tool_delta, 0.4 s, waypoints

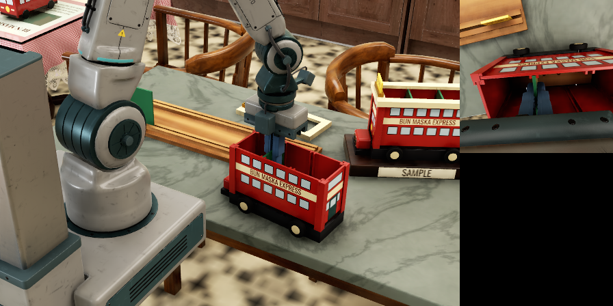R 87 668 1083, 0 100 0, 79 0 -61, 3. Base. Camera 774, 0 52 86, 100 -1 0

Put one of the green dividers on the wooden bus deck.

R500500500500500500533 B500500500
